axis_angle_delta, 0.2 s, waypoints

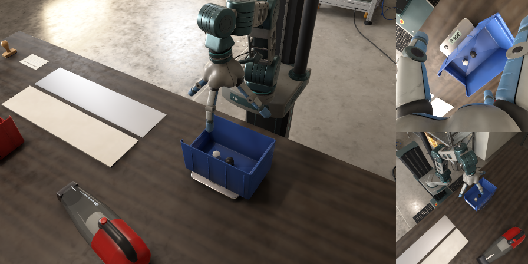R 525 158 217, 0 11 -99, 100 0 0, 160, tips 0 -94 158, 124 0 138, 0 93 158, -124 0 138. Camera 1167 551 883, -55 -44 -71, -57 82 -6

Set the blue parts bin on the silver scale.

position: -0.4 -0.1 0.2; rotation: -0.89 0.43 0.14 0.4; thumb: 0.0 0.0 0.0; index: 0.0 0.0 0.0; middle: 0.0 0.1 0.0; ring: 0.0 0.0 0.0
